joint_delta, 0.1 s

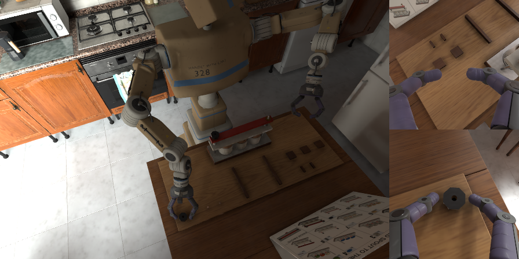R joints 96 28 -125 72 -45 -24 -113, 617 -361 29, 60 -24 -77, -38 -93 0, 46, tips 0 -32 146, 0 31 146. L joints 128 61 -124 122 -44 -3 -154, 463 268 182, 53 -36 -76, -56 -83 0, 34, tips 0 26 130, 0 -25 131. Torso joints 525. Base. Camera 860 -330 963, -55 14 -82, 35 94 -7

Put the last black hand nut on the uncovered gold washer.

R500500500500500500500485t500512500i500488500 L500500500500500500500501t500500500i500499500 B500500500
